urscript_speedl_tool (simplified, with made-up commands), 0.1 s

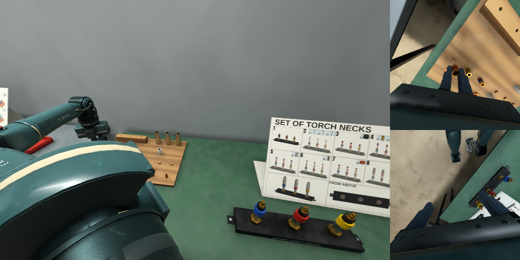R 326 147 -57, 0 100 0, -64 0 77, 110. L -441 401 496, 0 100 0, 95 0 31, 15. Base. Head 50 32. Camera 488, 0 53 85, 100 0 0

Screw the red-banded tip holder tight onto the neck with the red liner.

right: speedl(in_tool([0.000, 0.000, 0.000, 0.00, 0.00, 0.00]), a=5)
right: rq_move(0)
left: speedl(in_tool([-0.140, 0.156, -0.027, -0.01, 0.00, -0.05]), a=5)
left: rq_move(240)
set_base([0.000, 0.000, 0.00])
set_head([0.00, 0.00])
